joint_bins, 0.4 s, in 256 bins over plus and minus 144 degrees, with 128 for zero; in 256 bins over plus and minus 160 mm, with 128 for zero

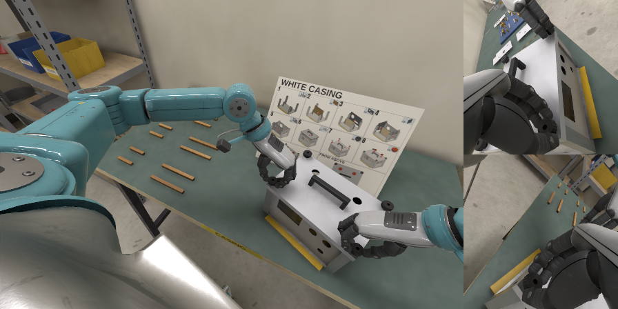R joints 74 39 -81 110 92 -60 -30, 382 -54 1010, 0 -1 -100, -10 99 -1, 16, tips 15 31 124, 24 62 125, 6 60 124. L joints 63 56 -67 113 88 -60 -24, 421 168 1010, 0 1 -100, -28 96 1, 16, tips 15 -31 124, 24 -63 125, 6 -63 125. Torso joints 385. Base. Head 39 47. Camera 106 50 1442, 54 43 -73, 63 -78 0

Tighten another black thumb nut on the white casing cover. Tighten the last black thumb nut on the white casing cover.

117 127 136 142 91 115 182 3 128 119 131 128 132 130 128 132 129 133 116 127 110 142 105 86 4 128 130 130 128 128 128 128 128 128 128 128 128 128 128 128
